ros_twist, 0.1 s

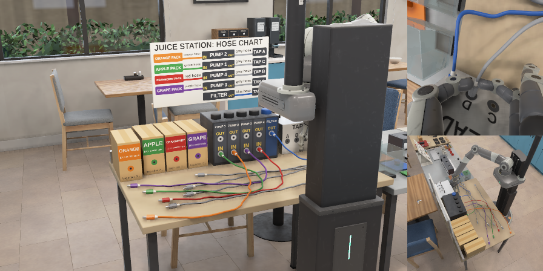R 607 -354 860, 14 -27 -95, -30 90 -30, 6, tips 0 -15 156, 30 104 173, 0 15 159, -30 95 176. Base. Camera -1181 763 1508, 92 -28 -29, -29 -96 -2

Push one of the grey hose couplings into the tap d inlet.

twist: {linear: {x: 0.006, y: 0.000, z: -0.001}, angular: {x: 0.00, y: 0.00, z: 0.00}}
gripper: {position: 0.000}
thumb: {thumb_x: 0.000, thumb_y: 0.000, thumb_z: 0.000}
index: {index_x: 0.000, index_y: 0.000, index_z: 0.000}
middle: {middle_x: 0.000, middle_y: 0.000, middle_z: 0.000}
ring: {ring_x: 0.000, ring_y: 0.000, ring_z: 0.000}
cmd_vel: {linear: {x: 0.000, y: 0.000}, angular: {z: 0.00}}
